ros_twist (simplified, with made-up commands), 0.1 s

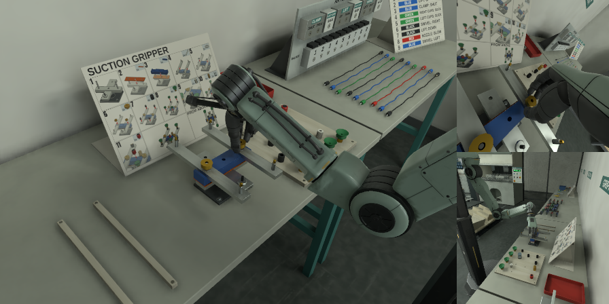R 280 -535 107, -6 -1 -100, -64 -77 4, 32, tips 19 31 149, 31 82 150, 8 81 150, -13 49 74. Base. Camera 611 143 669, -32 -71 -62, -93 36 6

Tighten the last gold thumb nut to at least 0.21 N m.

twist: {linear: {x: 0.000, y: 0.000, z: 0.000}, angular: {x: -0.01, y: -0.01, z: 1.42}}
gripper: {position: 0.032}
thumb: {thumb_x: 0.000, thumb_y: 0.000, thumb_z: 0.000}
index: {index_x: 0.000, index_y: 0.000, index_z: 0.000}
middle: {middle_x: 0.000, middle_y: 0.000, middle_z: 0.000}
ring: {ring_x: 0.000, ring_y: 0.000, ring_z: 0.000}
cmd_vel: {linear: {x: 0.000, y: 0.000}, angular: {z: 0.00}}
